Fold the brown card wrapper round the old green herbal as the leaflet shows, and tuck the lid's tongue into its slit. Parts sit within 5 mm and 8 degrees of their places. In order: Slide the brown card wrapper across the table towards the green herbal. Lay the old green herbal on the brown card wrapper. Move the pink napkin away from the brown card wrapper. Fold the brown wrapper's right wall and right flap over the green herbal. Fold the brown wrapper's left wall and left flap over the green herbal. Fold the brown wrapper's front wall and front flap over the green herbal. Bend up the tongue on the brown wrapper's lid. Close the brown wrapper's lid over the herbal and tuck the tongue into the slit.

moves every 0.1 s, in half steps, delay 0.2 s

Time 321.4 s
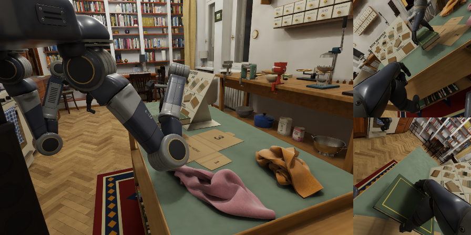C519 R490574449500600500465500594096t514488622i521610621m504609625r488609621l472605601e496572369 L415565461511599504408512464037t514489613i515417614m507456574r490460566l479461559e370587426

R525504471498536501500t496513502i500490504r500488503l500501500 L589514502500518500500
R525506473498536501500 L589514499500518500500
R525506473499538498500 L589514499499520498500
R526506475499538498500t496514502l500498501 L589512499499520498500
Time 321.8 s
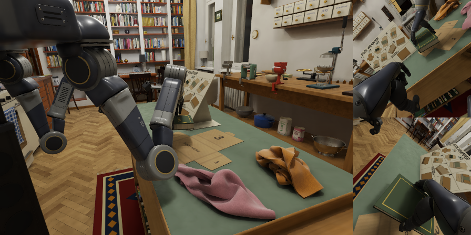C519 R495574442499600500494500600096t515488622i521611621m504609625r488609621l472607601e488576363 L430567461511599503404512475037t514489613i515417614m507456574r490460566l479461559e374586427

R527506476500536500500 L588512498502518499500
R529508478500536500500m500489501r501490502l500498501 L588514498502518499500
R529508478498538501500l500501500 L589514499499518498500
R530510479497538500500e477510498 L591512501499520498500e545480506
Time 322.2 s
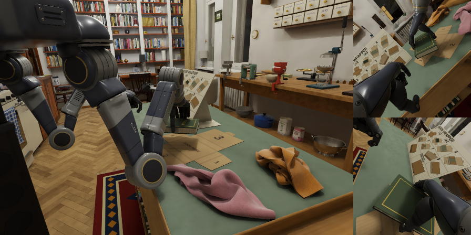C519 R499575437499600500519500598096t515487622i521610621m504608625r487608622l472605602e480580362 L446569460511599501401511487037t514489613i515417614m507456574r490460566l479461559e383583430

R530510482499536498500e477510498 L591512498502520499500e546478505
R528510484500536500500e477510501 L591514498502518499500
R527512485500538500500e480508504 L591516498500518497500
R525512486499538498500e483508504 L591518501499520498500
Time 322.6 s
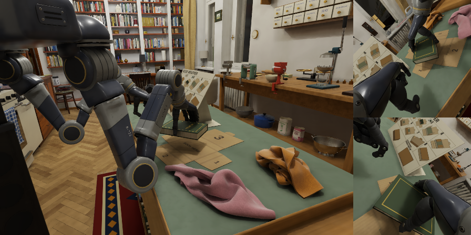C519 R506577432500600500546500589096t515487622i521611621m504608625r488608621l472606601e474583362 L466572460511599499401511502037t514489613i515417614m507456574r490460566l479461559e394578432

R524512488500536500500e484508506 L587524506499518498500
R522516489500534500500e478508508 L583532510500514497500
R519532491498534501500e458514515 L571546518500508497500
R515542493498532501500e439516521 L554556522
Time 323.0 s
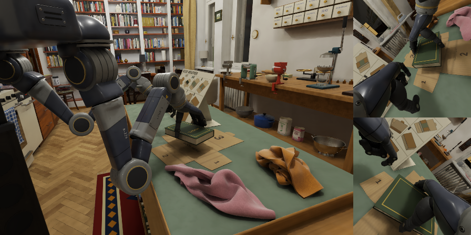C519 R511580429500600501572500569096t515487622i521611621m504608625r488608621l472606601e469584363 L487576461511599497402511518037t515489613i515417614m507456574r490460566l479461559e404571435

R507530496499518498500e455510512 L530540516
R504510499499506498500e484504503
Re500502500
L504504502
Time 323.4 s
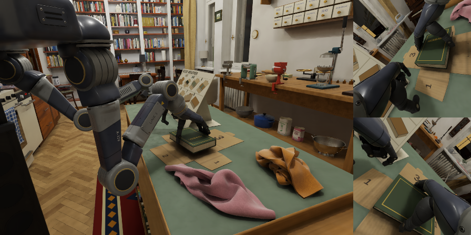C519 R513586427500600500584500555096t515487622i521611621m504608625r488608621l472606601e459587366 L497585464511599496403512520037t515489613i515417614m507456574r490460566l479461559e407567438

hold
R501502502
L501504502
hold
hold
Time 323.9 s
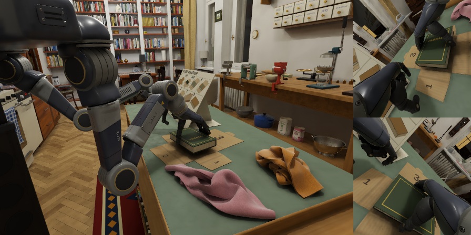C519 R513586427500600500584500554096t515487622i521611621m504608625r488608621l472606601e459587366 L497585464512599497403512520037t515489613i515417614m507456574r490460566l479461559e407567438

R500500500
hold
hold
hold
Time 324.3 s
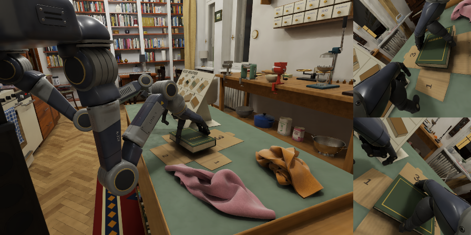C519 R513586427500600500584500554096t515487622i521611621m504608625r488608621l472606601e459587366 L497585464512599497403512520037t515489613i515417614m507456574r490460566l479461559e407568438

R504518499500498500500i500491502m501488501r501489503l500499501
R505532496
R502528499
R502518499r501488503l500498501
R503510500
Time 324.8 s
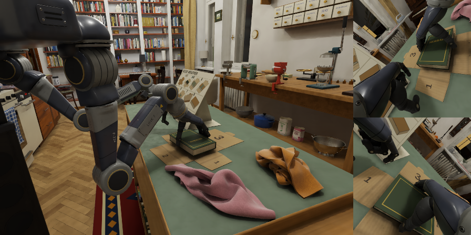C519 R513589426499600500583500555096t515487622i521610621m504608625r488608622l472605602e453588369 L497585464512599497403512520037t515489613i515417614m507456574r490460566l479461559e407568438

R503508500t497511502i500494502m501491501r501491502
Rt499504501i500498501m500497501r500497501l500502499
Rt500499500i500501500m500501500r500501500
Rt500498500i500502499m500502499r500502499l500504498
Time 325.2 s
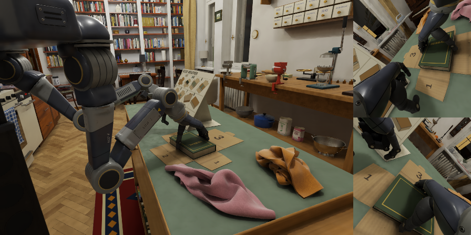C519 R513591426500600500583500555096t515487622i521609621m504608625r488608622l473601604e447588371 L497585464512599497403512520037t515489613i515417614m507456574r490460566l479461559e407567438

Rt500498500i500503498m500503498r500503498l500504497
Rt500498499i500504497m500504497r500504497l500504497
Rt500491494i500514489m500510492r500507495l500509494
Rt502486490i500514490r500508494l498513490
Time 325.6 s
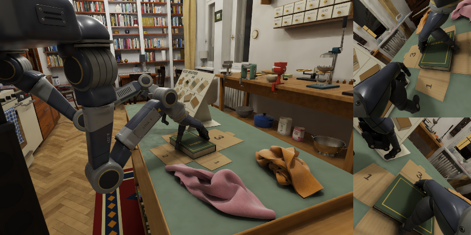C519 R513592426500600500583500555096t515482621i521613620m504611624r488611620l473604602e448588371 L497585464512599497403512520037t515489613i515417614m507456574r490460566l479461559e407567438

Rt499491493i500509493r500507495
Rt499498497i500501500
Rt499503501i500496504
Ri500494505r500501499
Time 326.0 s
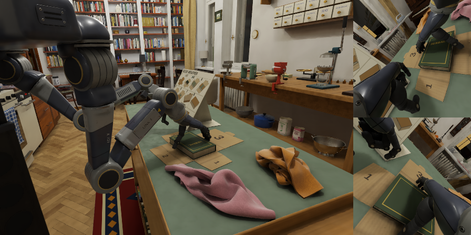C519 R513592426500600500583500555096t516471613i521626610m504620617r488619614l472614595e447588371 L497585464512599497403512520037t515489613i515417614m507456574r490460566l479461559e407567438

Ri500495504
hold
R504496502
R504468502
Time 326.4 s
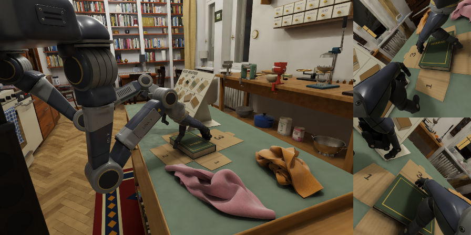C519 R513592426500600500583500555096t515474615i521621614m504621616r488621613l472615594e447588371 L497585464512599497403512520037t515489613i515417614m507456574r490460566l479461559e407567438

R506442498500498500500
R515444484503492500500t501500500
R525460473503484500500
R532478467502476499500
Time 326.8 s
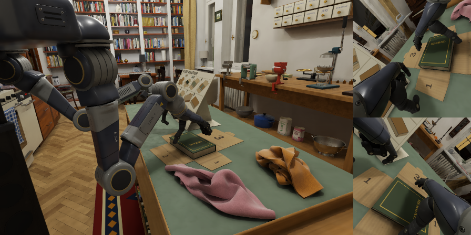C519 R514584426500600500583500556096t514474614i521620615m504621616r488621613l472616594e461587366 L497585464512599497403512520037t515489613i515417614m507456574r490460566l479461559e407567438

R538492462503470497500
R543500455506468498500
R544502454506468498500e499500493
R543504452503468497500e505500503
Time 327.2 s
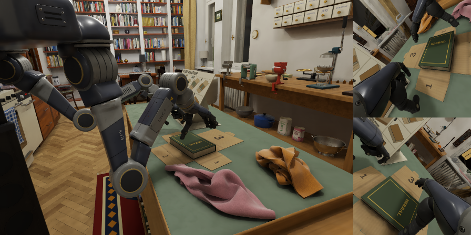C519 R520578419501600502572498569096t515474614i521620615m504621616r488621613l472616594e468585361 L497585464512599497403512520037t515489613i515417614m507456574r490460566l479461559e407568438

R542506453503466497500e516494494
R543506455505466496500
R544506454505468496500
R541506456503468497500
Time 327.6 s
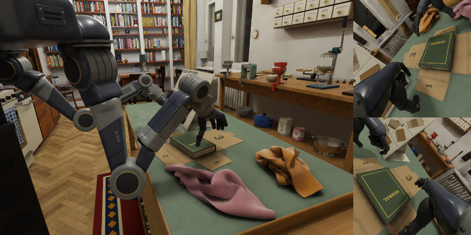C519 R529578409502600506552493585096t515474614i521620615m504621616r488621613l472616594e470584359 L497585464512599497403512520037t515489613i515417614m507456574r490460566l479461559e407567438

R538508459504468499500
R535518461504474499500
R531528468503482497500
R518522481
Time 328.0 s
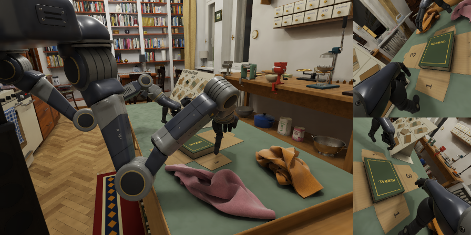C519 R538578399502599511529489595096t515474614i521620615m504621616r488621613l472616594e477580353 L497585464512599497403512520037t515489613i515417614m507456574r490460566l479461559e407567438

R506510495500498500500
hold
hold
R504504502
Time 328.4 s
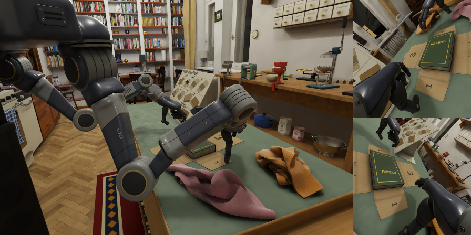C519 R542582394502599513521487597096t515474614i521620615m504621616r488621613l472616594e478579352 L497585464512599497403512520037t515489613i515417614m507456574r490460566l479461559e407568438

hold
Ri500499501m500498501
Rt500503503i498496503m499485503r500491503l500501499
Rt500507506i496491506m500446494r500457504l501480511
Rt500512507i495488507m501431473r501426480l504444508
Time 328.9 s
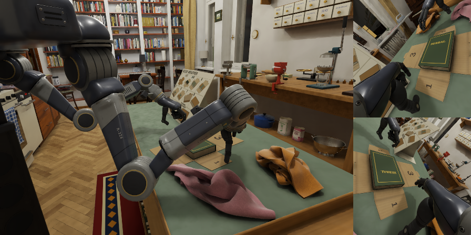C519 R542582395502599512521487597096t515474614i521620615m504621616r488621613l472616594e478579352 L497585464512599497403512520037t515489613i515417614m507456574r490460566l479461559e407568438

Rt502511506i496489506m502443458r502432454l507426482
Rt500508503i498493503m502473464l505445457
Rm501492481l503477458
Rl501497481
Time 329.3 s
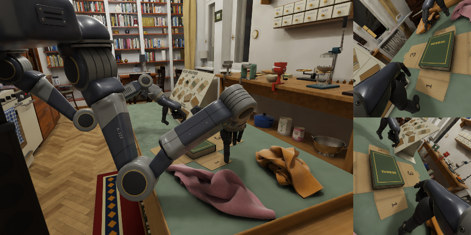C519 R542582395502599512521487597081t515484621i516609623m505552594r489550596l476562602e478579352 L497585464512599497403512520037t515489613i515417614m507456574r490460566l479461559e407567438

Rm500499498r501500498l500500494
Rr501500498l501500498
Rr500500498
Rr500500498
Rr500500498l500501499
